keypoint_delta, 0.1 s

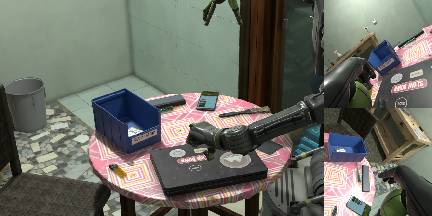R 186 650 1821, 0 100 0, -99 0 17, 96, tips 15 -12 123, 21 106 124, 4 106 125, -13 107 122, -28 104 102. L 70 896 1394, -31 87 38, 53 49 -70, 28, tips 16 -17 107, 16 -77 108, 6 -44 74, -10 -40 66, -21 -39 59. Camera 1024, -2 48 88, 100 5 0

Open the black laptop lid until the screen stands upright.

R500500500500500500500500500 L516511478497496508503499502t500500500i500500500m500500500r500500500l500500500
